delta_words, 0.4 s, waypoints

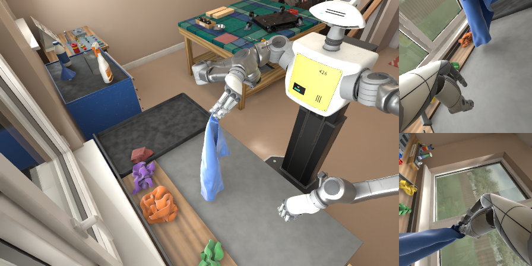R 26 539 609, -66 64 -39, 13 -42 -90, 0, tips 17 41 135, 25 52 135, 8 54 137, -11 52 132. L 292 899 404, 0 100 0, 100 0 2, 23, tips 14 -23 134, 17 -79 136, 7 -47 80, -11 -44 72. Base. Camera 1061, -5 72 70, 100 7 0

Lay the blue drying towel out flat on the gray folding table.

R right 0t503526490i496487494m498491495r500501500 L right 0 open 33t496523501i504475501m498478542r499493537 B500500500
